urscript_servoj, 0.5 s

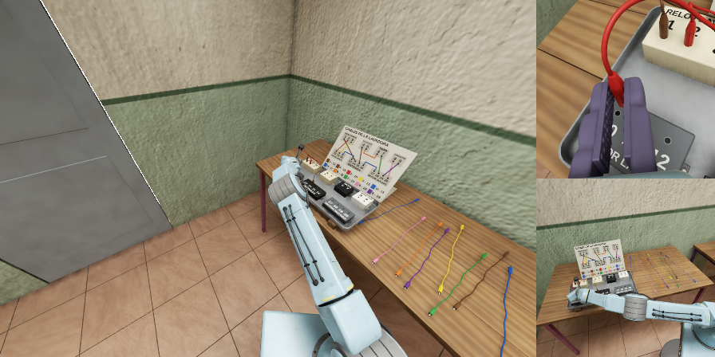R joints -26 73 -39 57 94 -9 136, 899 72 151, 89 -27 -37, -29 -96 0, 9. Torso joints 582. Base. Camera 24 189 739, 76 5 -64, 6 -100 0
servoj([-0.4563, 1.2728, -0.6876, 0.9892, 1.6429, -0.1629, 2.3773])
rq_move(222)
set_torso([0.582])
set_base([0.000, 0.000, 0.0000])

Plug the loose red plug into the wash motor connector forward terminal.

servoj([-0.4129, 1.4461, -0.5909, 0.7099, 1.9161, -0.5193, 2.3030])
rq_move(255)
set_base([0.000, 0.000, 0.0004])
